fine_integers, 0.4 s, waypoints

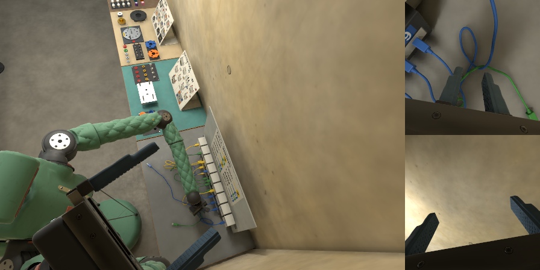R 634 -121 2211, 77 64 0, 59 -72 -36, 110. L 781 22 943, 30 -34 -89, -76 -65 -1, 31. Base. Camera 636 -172 2463, 9 45 -89, 100 -1 10
63439,-12139,221118,-18009,-2912,-15738,11000,78054,2157,94342,26230,-12055,6246,3076,0,0,0

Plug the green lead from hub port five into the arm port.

63538,-12156,221078,-18069,-2910,-15718,11000,75297,934,94511,21762,-17922,4840,3076,-7,1,1
